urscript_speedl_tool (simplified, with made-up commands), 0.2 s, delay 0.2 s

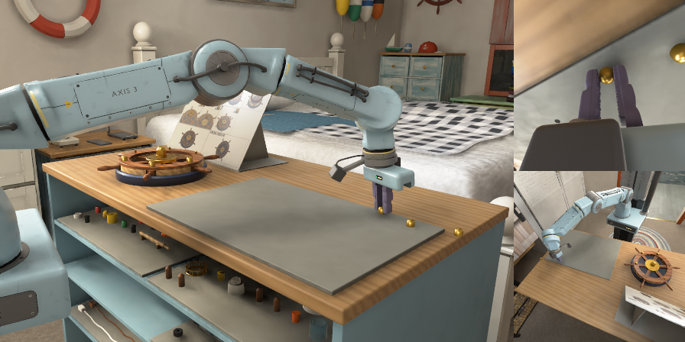R 257 303 898, 12 99 5, 44 -1 -90, 15. Base. Camera 332, 0 25 97, 100 -1 0

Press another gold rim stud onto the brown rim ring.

speedl(in_tool([-0.048, -0.153, -0.104, 0.00, 0.00, 0.00]), a=5)
rq_move(255)
set_base([0.000, 0.000, 0.00])
